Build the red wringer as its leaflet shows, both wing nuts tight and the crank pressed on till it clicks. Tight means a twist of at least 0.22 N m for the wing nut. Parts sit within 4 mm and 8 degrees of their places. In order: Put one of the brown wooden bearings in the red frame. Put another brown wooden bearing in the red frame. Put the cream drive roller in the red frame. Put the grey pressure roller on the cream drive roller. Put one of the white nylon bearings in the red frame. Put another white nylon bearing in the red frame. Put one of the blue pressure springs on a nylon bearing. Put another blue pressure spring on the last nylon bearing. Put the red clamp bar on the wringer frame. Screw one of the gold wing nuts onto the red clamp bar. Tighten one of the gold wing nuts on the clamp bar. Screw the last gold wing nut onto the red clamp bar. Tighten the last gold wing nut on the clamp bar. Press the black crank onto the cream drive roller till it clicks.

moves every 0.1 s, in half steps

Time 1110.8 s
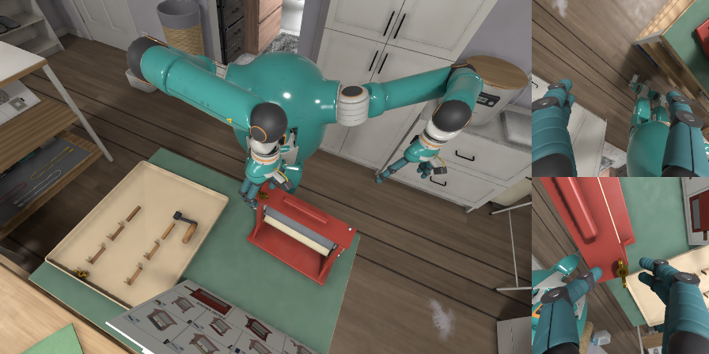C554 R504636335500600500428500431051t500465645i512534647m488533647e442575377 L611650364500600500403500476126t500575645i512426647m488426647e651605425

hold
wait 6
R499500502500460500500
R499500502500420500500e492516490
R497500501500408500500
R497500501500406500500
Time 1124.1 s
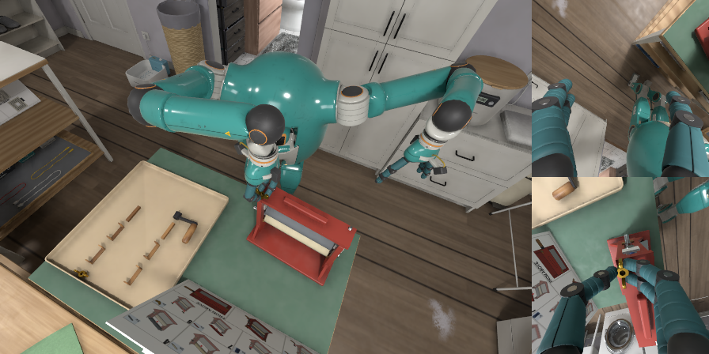C554 R503636335500600500565500576006t500488645i512510646m488512646e438596366 L611650364500600500403500476126t500575645i512426647m488426647e651605425

Rt500515493i500489495m500486495
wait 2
R500498500500544500500e499486504
R499498502500590500500
R499498502499606502500t500516492m500485494
R499500502500606500500t500518491i500489495m500484493e501478510
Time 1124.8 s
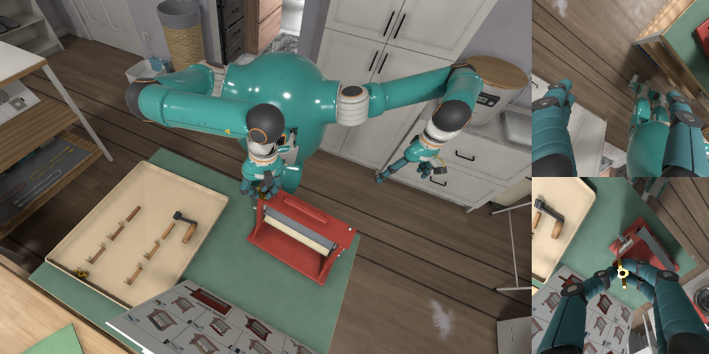C554 R503636335500600500597500523005t500489645i512510646m488512647e438593367 L611650364500600500403500476126t500575645i512426647m488426647e651605425

R499500502500606500500i500488495
R499498502500606500500t500519490m500482492
R500498500500606500500t500521489i500486494m500481491e502476511
R500500500500606500500
R500500500500606500500e505472513
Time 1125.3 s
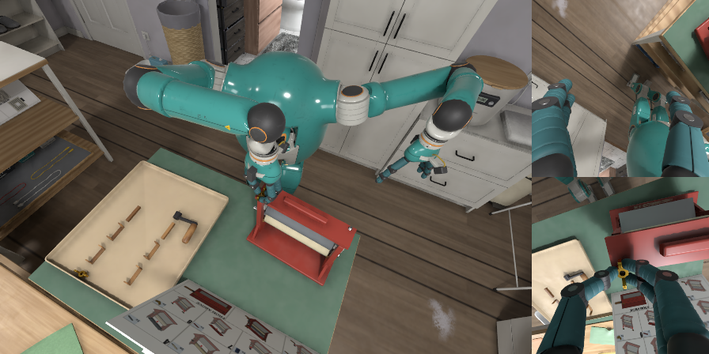C554 R503636335500600500572500430005t500489645i512509646m488512646e438587370 L611650364500600500403500476126t500575645i512426647m488426647e651605425

R500498500500606500500
R500498500500606500500
R500498500500606500500e507474514
R500498500500606500500
R500498500500606500500
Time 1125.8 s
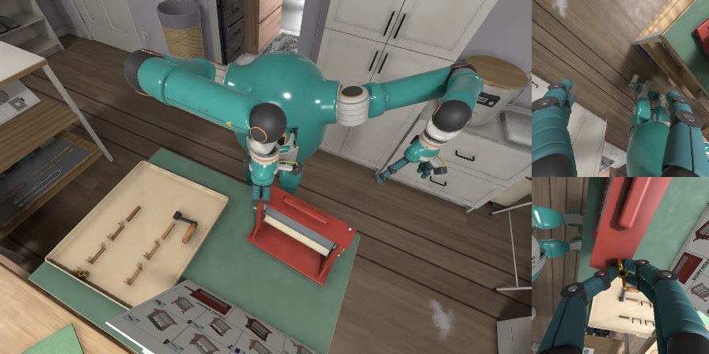C554 R504636335500600500480500402005t500489645i512509646m488512646e440580374 L611650364500600500403500476126t500575645i512426647m488426647e651605425

R500498500500606500500e512474515
R500498500500600500500
R499498502500562500500
R499498502502522501500
hold
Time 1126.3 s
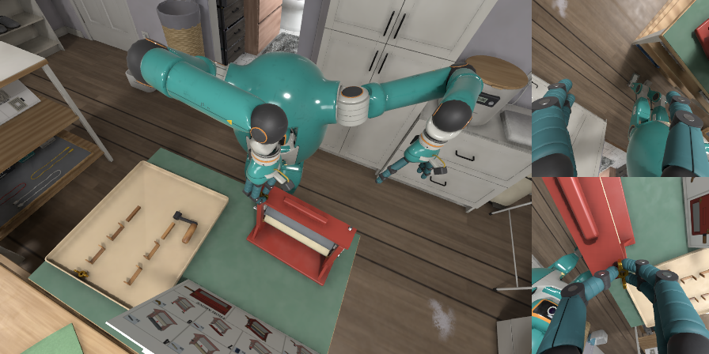C554 R504636335500600500430500429005t500489645i512509646m488512646e442576376 L611650364500600500403500476126t500575645i512426647m488426647e651605425

hold
Rt500516492i500490496m500485494
Rt500506498i500496499m500495498
Rt500499500i500501500m500501500
Rt500498500i500502500m500502500
Rt500497500i500503500m500503500
Rt500496500i500504500m500504500
Rt500488500i500514500m500511500
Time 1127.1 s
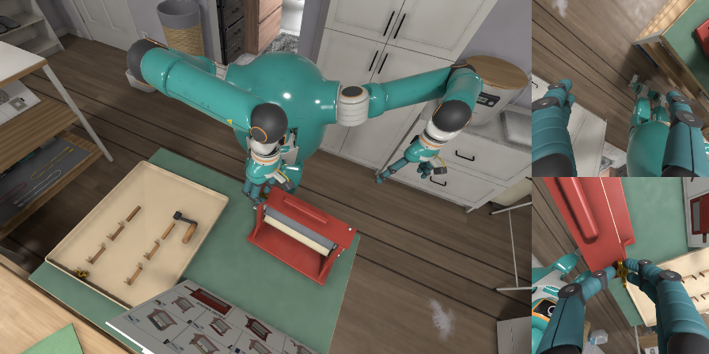C554 R504636335500600500430500429015t500484645i512514646m488517647e442576376 L611650364500600500403500476126t500575645i512426647m488426647e651605425

Rt500481500i500525499m500519500
Rt500483500i500520500m500515500
Ri500511500
Ri500502501
Ri500499500
Ri500499500
hold
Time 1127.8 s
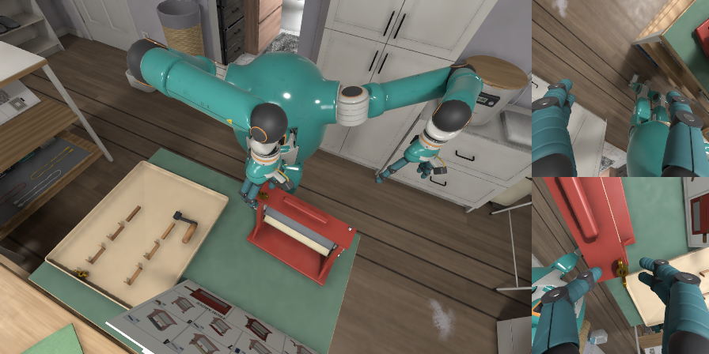C554 R504636335500600500430500429052t500465646i512534647m488534647e442576376 L611650364500600500403500476126t500575645i512426647m488426647e651605425

hold
hold
R500502500
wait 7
R499500502500456500500
R496500502500410500500e489516491
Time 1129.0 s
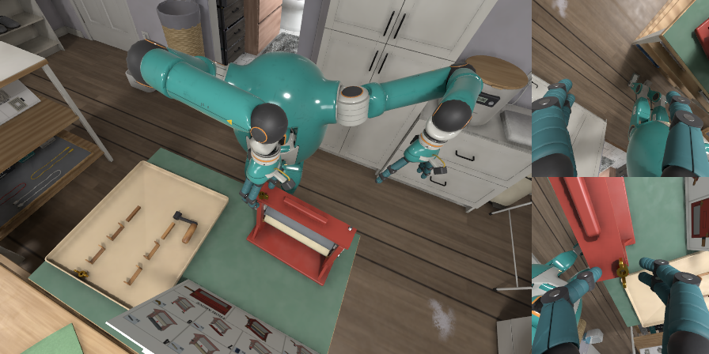C554 R504636336500600500440500420052t500465646i512534647m488534647e441577376 L611650364500600500403500476126t500575645i512426647m488426647e651605425

R497500501500396500500
R497498501500396500500
R498500499500394500500e490526486
R497500498500394500500
R498500499500394500500e493522488
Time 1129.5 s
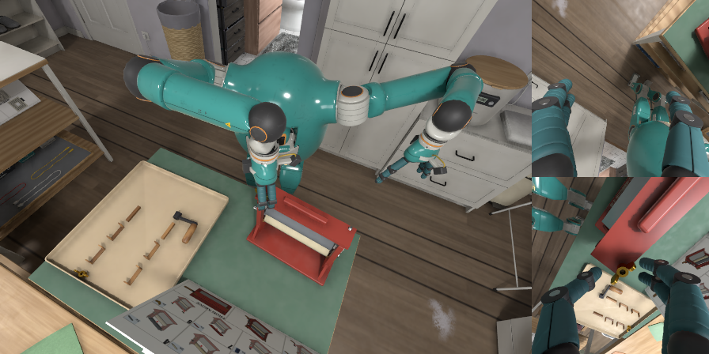C554 R503636335500600500535500406052t500465646i512534647m488534647e439584372 L611650364500600500403500476126t500575645i512426647m488426647e651605425

R498502499501394498500
R498500499500394500500e498520489
R499502497500394500500
R499498497500394500500
R499500497500396500500e501516491
